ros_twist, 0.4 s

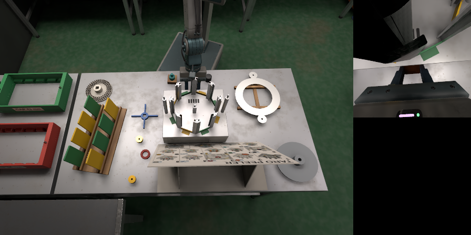R 655 238 28, 32 14 -94, 39 -92 0, 39. Base. Camera 1155 392 848, -39 -19 -90, -39 92 -3

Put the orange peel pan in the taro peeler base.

twist: {linear: {x: 0.001, y: 0.000, z: 0.000}, angular: {x: 0.00, y: 0.00, z: 0.00}}
gripper: {position: 0.059}
cmd_vel: {linear: {x: 0.000, y: 0.000}, angular: {z: 0.000}}
